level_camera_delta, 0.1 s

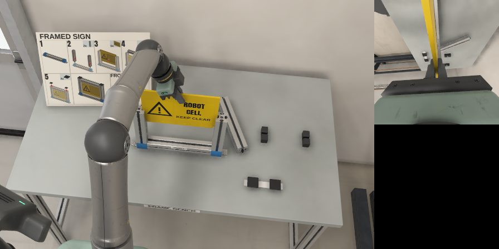R 9 1150 830, 42 91 -4, 10 0 99, 6. Camera 1475, 2 84 54, 100 -2 0

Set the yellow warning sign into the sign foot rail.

R500505500500500500494
